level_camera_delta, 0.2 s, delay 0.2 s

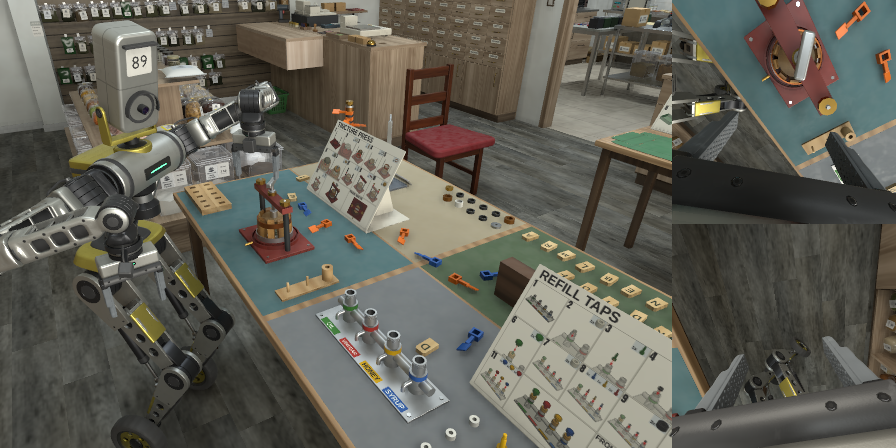R -417 635 818, 0 100 -1, -82 0 -58, 89. L -228 544 1301, 0 100 1, 97 0 -25, 105. Base. Camera 817, 0 48 88, 100 0 0

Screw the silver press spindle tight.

R500500500500500500521 L468492424499500500503
